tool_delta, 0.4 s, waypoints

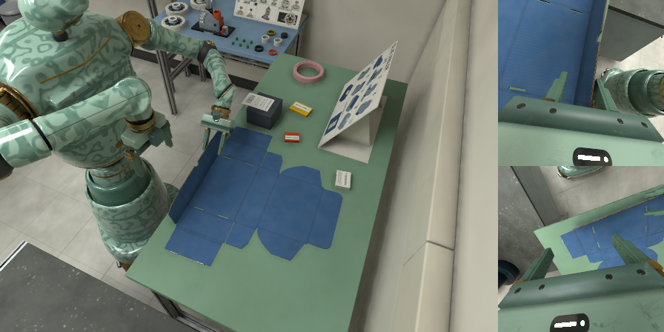R -259 670 568, 0 100 0, 50 0 87, 110. L -136 880 782, -23 77 -60, -93 0 36, 50. Base. Camera 1726, 0 78 62, 100 1 0

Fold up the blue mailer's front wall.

R499500500 L497516499 B513500500
